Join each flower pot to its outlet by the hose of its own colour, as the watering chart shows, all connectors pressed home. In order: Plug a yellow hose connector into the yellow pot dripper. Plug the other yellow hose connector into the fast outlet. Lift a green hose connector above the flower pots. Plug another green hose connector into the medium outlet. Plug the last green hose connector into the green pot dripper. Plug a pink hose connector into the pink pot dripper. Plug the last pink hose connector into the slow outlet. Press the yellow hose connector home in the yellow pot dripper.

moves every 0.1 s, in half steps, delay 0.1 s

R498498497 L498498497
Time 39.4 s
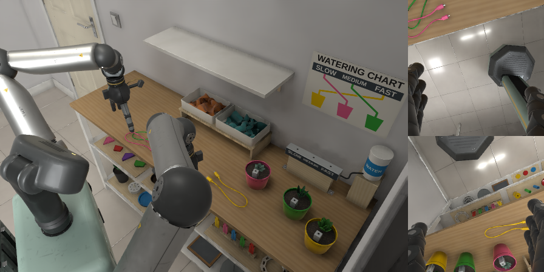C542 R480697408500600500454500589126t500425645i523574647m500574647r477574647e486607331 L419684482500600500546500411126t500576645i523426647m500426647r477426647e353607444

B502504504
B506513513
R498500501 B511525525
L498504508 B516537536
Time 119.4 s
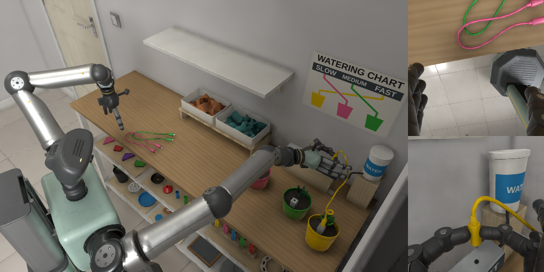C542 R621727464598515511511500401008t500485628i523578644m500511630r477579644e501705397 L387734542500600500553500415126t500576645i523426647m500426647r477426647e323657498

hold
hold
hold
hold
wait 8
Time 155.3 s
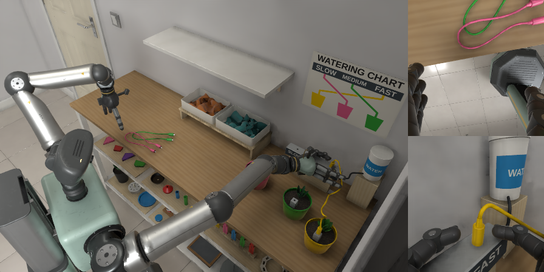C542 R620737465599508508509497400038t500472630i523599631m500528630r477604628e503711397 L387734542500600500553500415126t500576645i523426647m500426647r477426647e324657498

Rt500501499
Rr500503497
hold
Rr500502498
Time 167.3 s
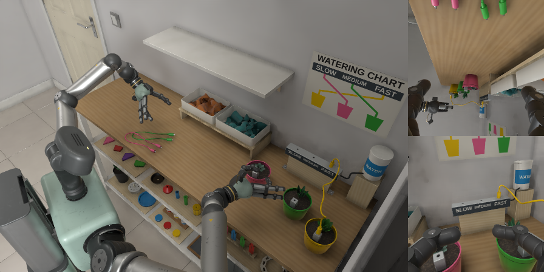C542 R547724443582504557557500418037t500472629i523603629m500527630r477603629e497697323 L440729548560571463551502586119t500570646i523397629m500434648r477397629e336708542

L510534517509482529500t500498500i500501501m500503500r500501501
L510534517509482529500t500487503i500503503m500521503r500503503e534456497
L511534518508480526500t500499499i500500499m500500499r500500499
L510532520508480526500t500498499i500499499m500497498r500499499e540456492
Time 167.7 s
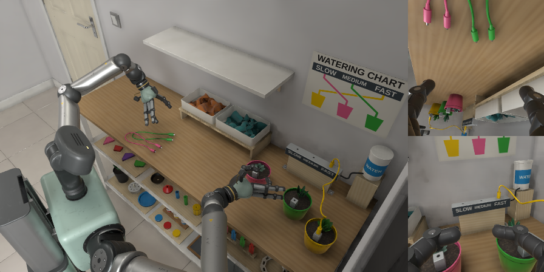C542 R547724442582503557557500418037t500472629i523603629m500527630r477603629e497696323 L442737553546586477536506593103t500564647i523399631m500444650r477399631e344698542

L509536519507482527500t500496500i500501500m500503500r500501500e547452490
L510534517508482526500t500502499i500499499m500497499r500499499e551452488
L511534515508482526500t500499499m500501499
L510534517507482527500t500497500i500499499m500501500r500499499e564462490
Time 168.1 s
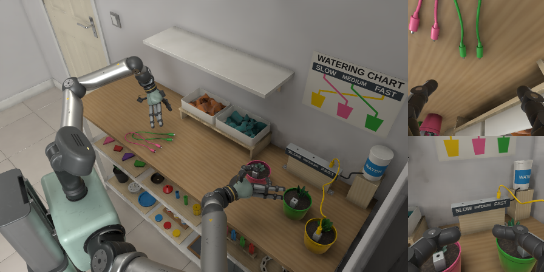C542 R547724442582503557557500418037t500472629i523603629m500527630r477603629e497697323 L444745557532594486524506597107t500565646i523399630m500440648r477399630e351690540

L510536517507482527500t500489501i500503503m500514501r500503503
L511536515510480527500t500498499i500499500m500500499r500499500e575470485
L511536515508482526500t500498500m500501500e578472480
L511530515508484523500t500489500i500503502m500514500r500503502
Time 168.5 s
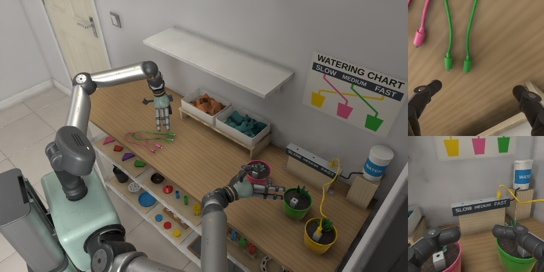C542 R547724442582504557557500418037t500472629i523603629m500527630r477603629e497697323 L446754562512599496507503600099t500560646i523398629m500444648r477398629e369682536

L509526514506486519500t500500499i500500499m500498499r500500499
L506518512505490514500t500495500i500499499m500508500r500499499
L503510507503494510500t500505499m500490498
L499504502
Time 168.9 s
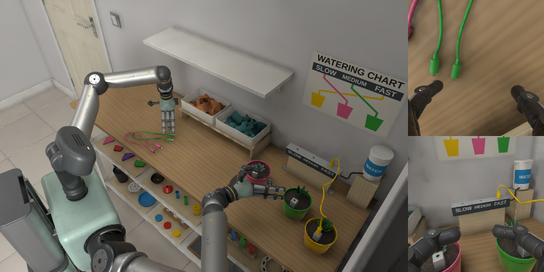C542 R547724442582504557557500418037t500472629i523603629m500527630r477603629e497697323 L448758565501600500499500600089t500556646i523402633m500449648r477402633e379681534

Li500496496m500493499r500496496
hold
Li500496496r500496496
R498498499 Li500496496r500496496
Li500496496r500496496
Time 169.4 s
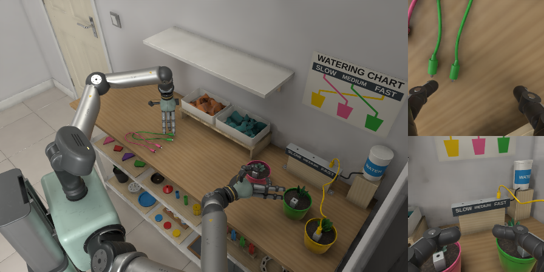C542 R547724442582503557557500418037t500472629i523603629m500527630r477603629e497697323 L448759565500600500499500600100t500560645i523401633m500442647r477401633e381681534

hold
L497500500
hold
Li500496496r500496496
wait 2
L498508499i500496496r500496496
L498518499
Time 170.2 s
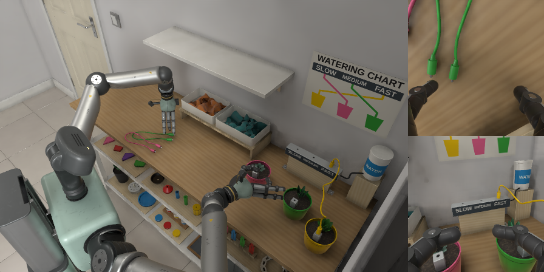C542 R547724442582503557557500418037t500472629i523603629m500527630r477603629e497697323 L448759565500600500499500600100t500560645i523402633m500442647r477402633e381682534

L498526499
L498528499
L497530498i500496496r500496496
L497530498
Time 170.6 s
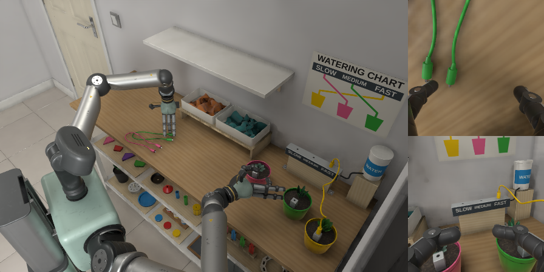C542 R547724442582503557557500418037t500472629i523603629m500527630r477603629e497697323 L448764565500600500499500600100t500560645i523402633m500442647r477402633e381684535

L497524498
L498516499r500494494
L498512499i500496496
L498508499
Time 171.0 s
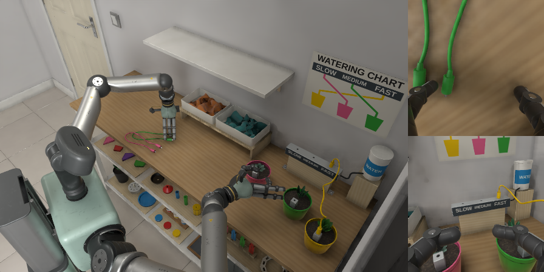C542 R547724442582503557557500418037t500472629i523603629m500527630r477603629e497697323 L448770565500600500499500600100t500560645i523402633m500442647r477402633e380687537

Lr500496496
hold
Lt500498500i500495496m500502500
Lt500499500
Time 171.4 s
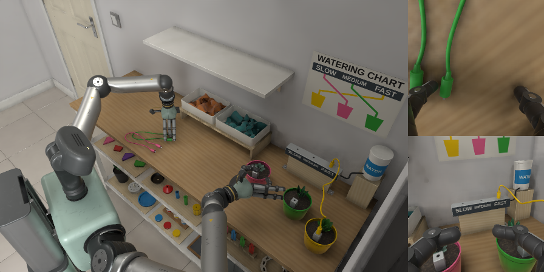C542 R547724442582503557557500418037t500472629i523603629m500527630r477603629e497697323 L448771565500600500499500600100t500560645i523402633m500443647r477401633e380687537

Lt500495501i500497497m500507501r500497498
Lt500499500i500497497m500501500r500496496
Lm500501500
Lt500497500i500497498m500505500r500498498
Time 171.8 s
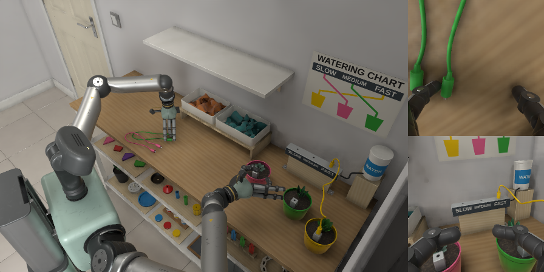C542 R547724442582503557557500418037t500472629i523603629m500527630r477603629e497697323 L448771565500600500499500600094t500557645i523401632m500446647r477399630e380687537

Lt500500499i500496497m500500499r500498499
Lt500499500m500501500
Lt500495500i500500499m500507500r500503502
Lt500497500i500499499m500504500r500501500
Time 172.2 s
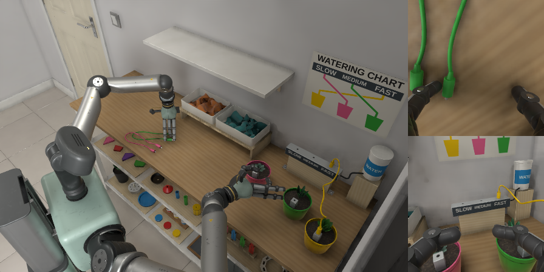C542 R547724442582503557557500418037t500472629i523603629m500527630r477603629e497697323 L448771565500600500499500600090t500556645i523399631m500448647r477399630e380687537

Lt500495500m500503500
Lt500499500m500501500
Lt500497500i500498498m500507500r500497497
Lt500501500i500498498m500501500r500495496
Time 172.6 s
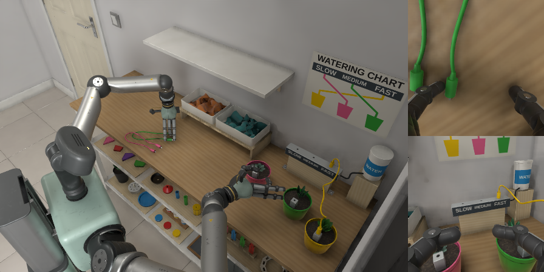C542 R547724442582503557557500418037t500472629i523603629m500527630r477603629e497697323 L448771565500600500499500600083t500553645i523400631m500453647r477402633e380687537

Lt500497500m500503500
Lt500495500
Li500497497
Lt500495500
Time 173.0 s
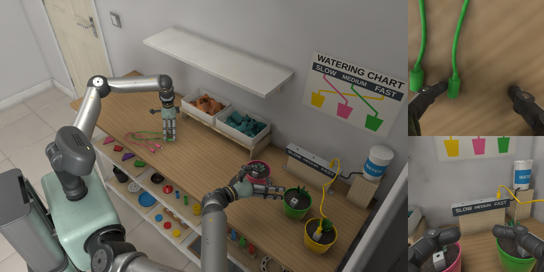C542 R547724442582503557557500418037t500472629i523603629m500527630r477603629e497697323 L448771565500600500499500600077t500549645i523400632m500455647r477399630e380687537

Lt500498500m500505500r500499499
Lt500501500m500501500
Lt500498499m500501498
Lt500496498m500501496
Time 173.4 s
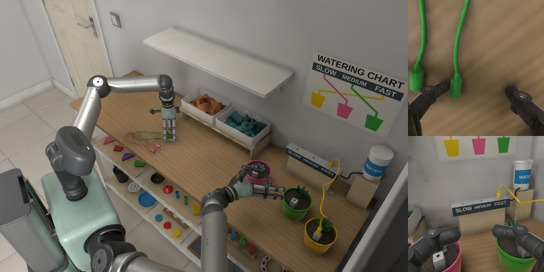C542 R547724442582503557557500418037t500472629i523603629m500527630r477603629e497697323 L448771565500600500499500600073t500548645i523401632m500457646r477399631e380687537

Lt500496497m500502496
Lt500497499m500501499
Lt500496500i500498498m500506499r500499499
Lt500499499i500496497m500500499r500498498
Lt500498500i500497497m500503499
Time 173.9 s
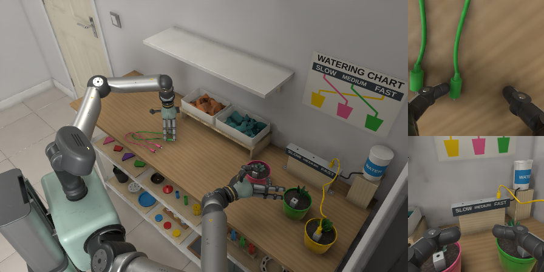C542 R547724442582503557557500418037t500472629i523603629m500527630r477603629e497697323 L448771565500600500499500600064t500543643i523401633m500461643r477400631e380687537

Lt500495499i500499499m500506499r500500499
Lt500500498i500498498m500498500r500497497
hold
L498502499r500496496
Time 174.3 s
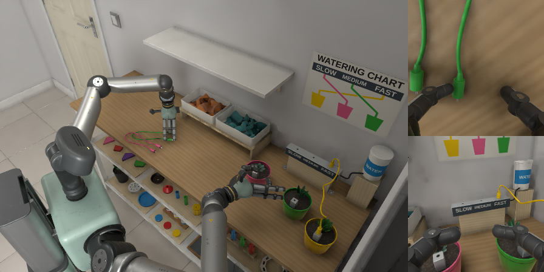C542 R547724442582503557557500418037t500472629i523603629m500527630r477603629e497697323 L448771565500600500499500600060t500540642i523399630m500463642r477401633e380687537

L498504499t500500497m500499497
L498504499t500499499m500501500
L498504499t500496499i500503503m500507499r500498498
L500506497t500498497i500499500m500502497r500496496
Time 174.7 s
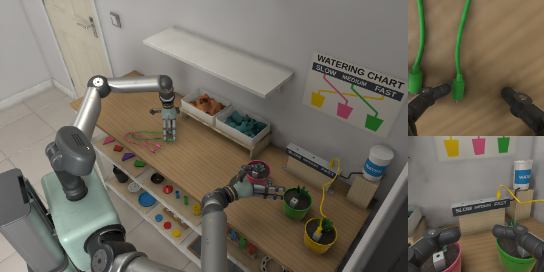C542 R547724442582503557557500418037t500472629i523603629m500527630r477603629e497697323 L448772565500600500499500600062t500541640i523398629m500461641r477402633e380688538

L500508497t500496494m500503494
L500508500t500498494i500499499m500501493
L498508499t500497493m500503493
L498506496t500494493m500504494
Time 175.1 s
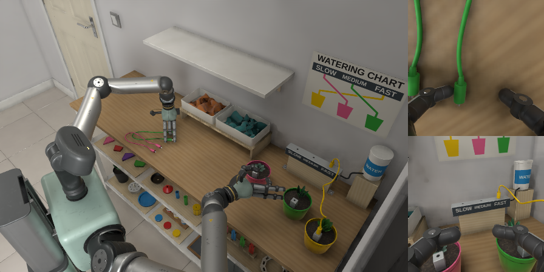C542 R547724442582503557557500418037t500472629i523603629m500527630r477603629e497697323 L448774565500600500499500600054t500537635i523398630m500465636r477402633e380688538

L499504492t500492495m500505496
L499502487t500493498m500504499
L498500486t500494500m500505500
L498498486t500495501m500505500
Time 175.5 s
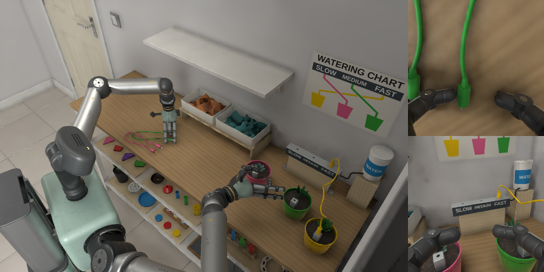C542 R547724442582503557557500418037t500472629i523603629m500527630r477603629e497697323 L448775563500600500499500600041t500529628i523399631m500470631r477402633e379689538

L499496487t500494501m500505500e504492495
L499498492m500505500
Lt500498500m500505500
L498498499t500503500m500501500
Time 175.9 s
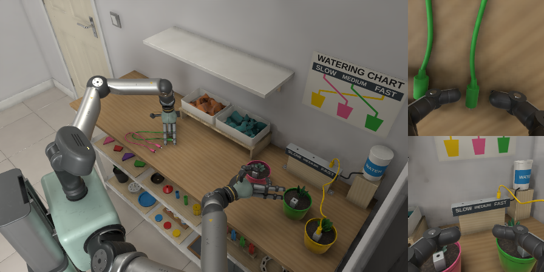C542 R547724442582503557557500418037t500472629i523603629m500527630r477603629e497697323 L448775561500600500499500600031t500524629i523399631m500475631r477402633e379688538

Lt500500499i500500499m500504498r500497497
Lt500501500i500498498m500502500r500495496
L498498496t500496500i500498498m500503500
L497498493t500499500i500497497m500502500
L497498493t500496499i500500499m500505498r500499499
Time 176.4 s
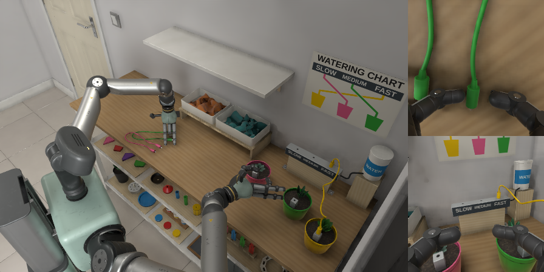C542 R547724442582503557557500418037t500472629i523603629m500527630r477603629e497697323 L448775561500600500499500600027t500524629i523400632m500480630r477401632e379688538

Lt500498500i500497497m500502500r500498498
Lt500496500m500504501
Lt500496500m500503501
Lt500496500m500504501
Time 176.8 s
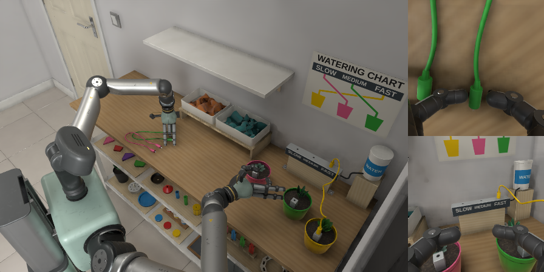C542 R547724442582503557557500418037t500472629i523603629m500527630r477603629e497697323 L448775561500600500499500600018t500520629i523401633m500484631r477400632e378688538

Lt500496500m500505500
Lt500496500m500505500
Lt500496500m500505500
Lt500501500m500501500
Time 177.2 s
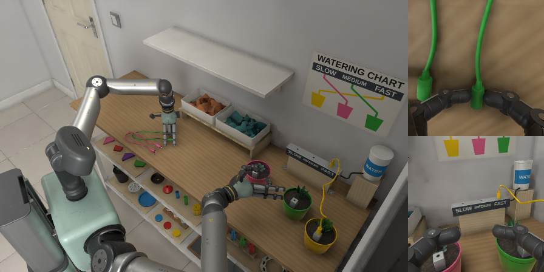C542 R547724442582503557557500418037t500472629i523603629m500527630r477603629e497697323 L448775561500600500499500600011t500516630i523401632m500488631r477400631e378688538

Lt500499499i500497497m500503498r500498498
Lt500497497i500500499m500506495r500501501
Lt500495497i500503503m500508495r500505504
Li500505504r500507505
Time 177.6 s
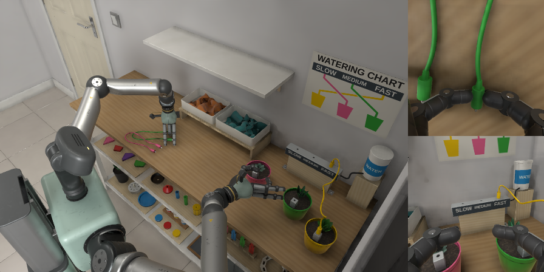C542 R547724442582503557557500418037t500472629i523603629m500527630r477603629e497697323 L448775561500600500499500600009t500516629i523404635m500489630r477402633e378688538

Lt500495498i500505504m500508497r500507506
Li500506504r500507505
Lr500507504
Lt500494497m500510495r500507504
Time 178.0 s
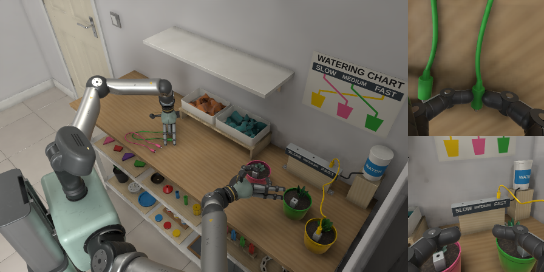C542 R547724442582503557557500418037t500472629i523603629m500527630r477603629e497697323 L448775560500600499499501600008t500516629i523407637m500490630r477408637e378688538

L498494499t500490494i500505503m500515491r500506504
L500486500i500507504m500516490r500507504
L506474499t500489494i500507504m500517490r500507504
L512468494502504501500i500507504r500506503
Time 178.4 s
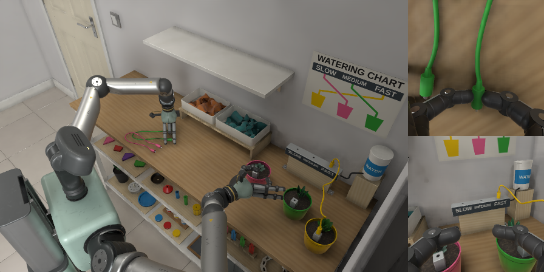C542 R547724442582504557557500418037t500472629i523603629m500527630r477603629e497697323 L448772561500600500499500600008t500516629i523414641m500490630r477415642e379687537

L528472488502512501500i500506503r500506503
L541482485500518500500i500505503m500517489r500506503
L546490481500520500500
L546492477500520500500i500503501
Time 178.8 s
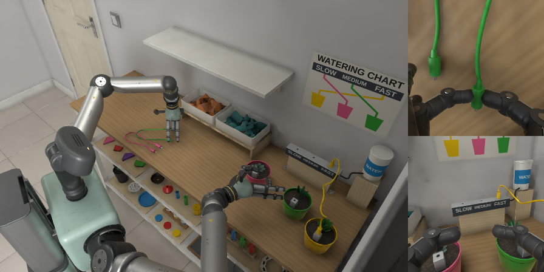C542 R547724442582503557557500418037t500472629i523603629m500527630r477603629e497697323 L456768558499600500510500599008t500515629i523419644m500490631r477421645e387684534

L544490470501520498500
L541488468501520498500
L539488464500522500500
L539490464500524500500
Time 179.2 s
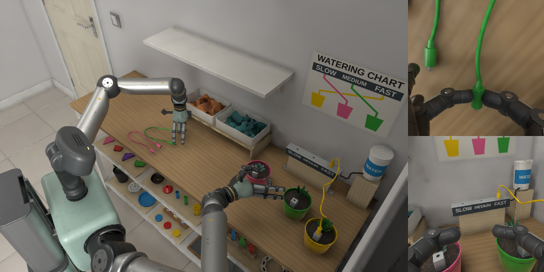C542 R547724442582503557557500418037t500472629i523603629m500527630r477603629e497697323 L465766552500600500524500597008t500515629i523422645m500490631r477422645e393683531

L537490465500524500500
L536488464498524499500
L531488468498522499500
L526490474500518500500e530490475
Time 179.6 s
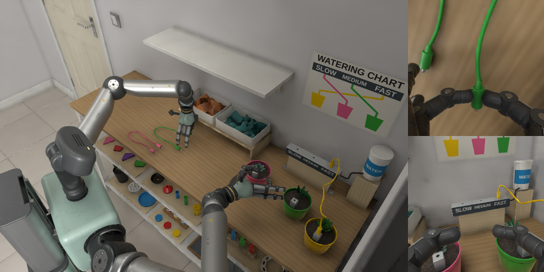C542 R547724442582503557557500418037t500472629i523603629m500527630r477603629e497697323 L474764543500600500543500590008t500515629i523422645m500490631r477422645e402681525

L519492481500512500500
L512494487501508498500
L505496494
hold
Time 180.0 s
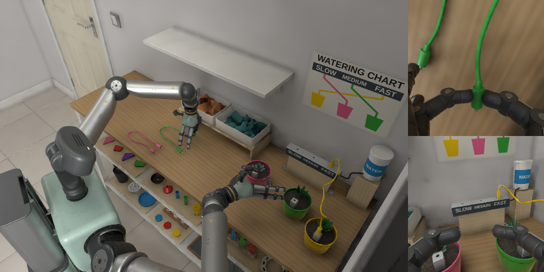C542 R547724442582503557557500418037t500472629i523603629m500527630r477603629e497697323 L477763540500600500549500587008t500515629i523422645m500490631r477422645e404680522

hold
hold
hold
L495490494501504498500
L491478486502508494500
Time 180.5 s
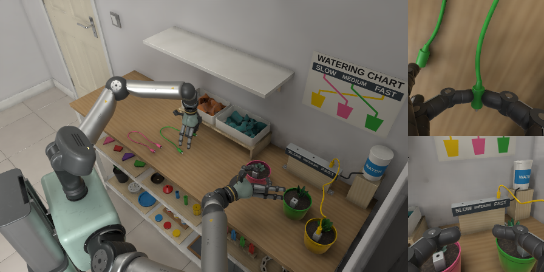C542 R547724442582503557557500418037t500472629i523603629m500527630r477603629e497697323 L477763540500600500549500587008t500515629i523422645m500490631r477422645e404679522

L486464475504514491500
L483454465507518487500
L482446460507524483500
L483442458509526481500
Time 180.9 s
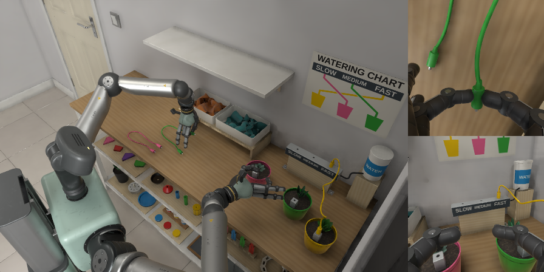C542 R547724442582503557557500418037t500472629i523603629m500527630r477603629e497697322 L475755534508600504558492581008t500515629i523422645m500490631r477422645e392674525

L485442459509526481500
L487444461507528483500
L491448464511528485500
L496452468514528488500
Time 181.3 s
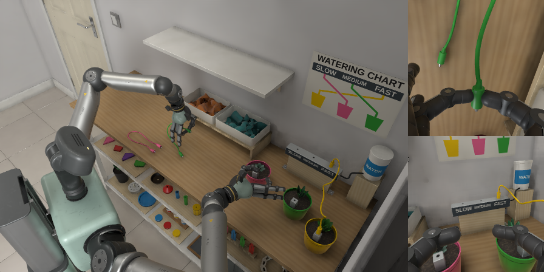C542 R547724442582503557557500418037t500472629i523603629m500527630r477603629e497697323 L472742526523597507572478566008t500515629i523422645m500490631r477422645e380669526

L500456470516528492500e482474480
L501458468518528496500
L502460470520526497500
L504464471520526497500
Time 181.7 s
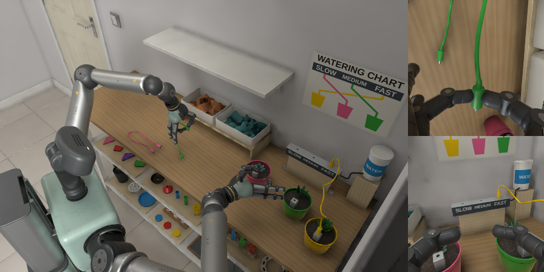C542 R547724442582503557557500418037t500472629i523603629m500527630r477603629e497697323 L473733519531594514582467546008t500515629i523422645m500490631r477422645e376664521

L504466471520528497500
L504468471520528497500
L504466471521526495500
L506468472521526495500
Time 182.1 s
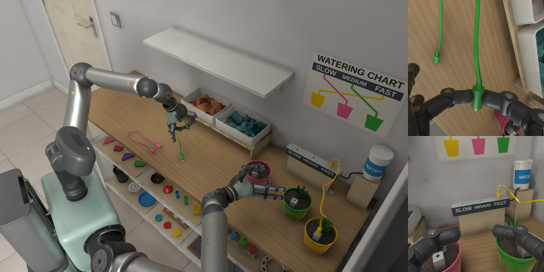C542 R547724442582503557557500418037t500472629i523603629m500527630r477603629e497697323 L474726513537591521588459523008t500515629i523422645m500490631r477422645e375659517

L508468471521528495500
L507470473520528497500
L509470474520528497500
L510468473521528495500
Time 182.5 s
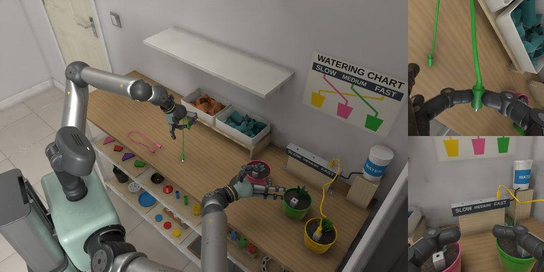C542 R547724442582503557557500418037t500472629i523603629m500527630r477603629e497697323 L476720508543586525589455501008t500515629i523422645m500490631r477422645e374657514

L513466472521528495500
L512466474520526497500e507496493
L513466475520526497500
L513466475521526495500t500490495i500501500m500518488
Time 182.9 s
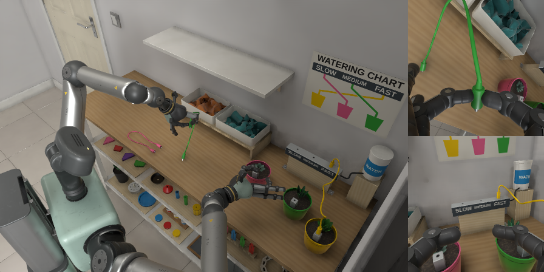C542 R547724442582503557557500418037t500472629i523603629m500527630r477603629e497697323 L479713502552581528585454475008t500515629i523422645m500490631r477422645e373655511

L512462474521528495500
L512458474521528495500
L513454475521528495500e505500496
L515452476521526495500
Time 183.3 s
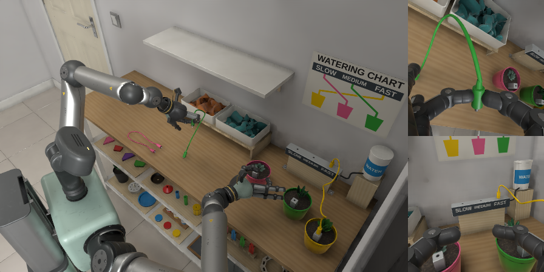C542 R547724442582503557557500418037t500472629i523603629m500527630r477603629e497697323 L483704496561574529575458448007t500515629i523423645m500490631r477422645e373653508

L516452477521524495500
L514446473522524496500
L516442472524526495500e507492487
L518438471524526495500e515500496
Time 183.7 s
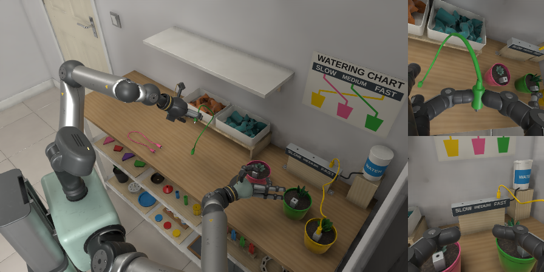C542 R547724442582503557557500418037t500472629i523603629m500527630r477603629e497697323 L487694491567568528564465432007t500515629i523423645m500490631r477422645e372651505

L519436474522526496500
L519432474522526496500
L519428474524526495500
L520426472524524495500e513492485
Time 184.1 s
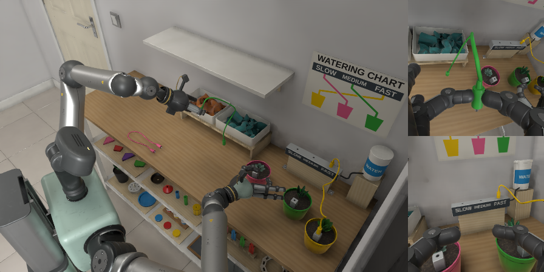C542 R548724442582504557557500418037t500472629i523603629m500527630r477603629e497697323 L492678484576561525545478414007t500515629i523423645m500490631r477422645e374649501

L523426472522524494500
L525430476521524495500e519494484
L521438478520522497500
L517448480518518496500e518498489
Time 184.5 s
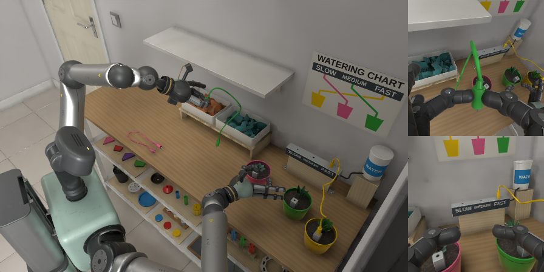C542 R547724442582503557557500418037t500472629i523603629m500527630r477603629e497697323 L497663478581554520528492404007t500515629i523423645m500490631r477422645e377647497

L511460485512514497500
L506474492507508497500e516504502
L500488497502504497500
L497496500
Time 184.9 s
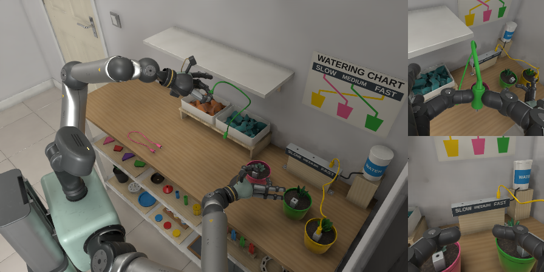C542 R547724442582503557557500418037t500472629i523603629m500527630r477603629e497697323 L500656475584551517520500402007t500515629i523423645m500490631r477422645e380648497

hold
hold
hold
hold
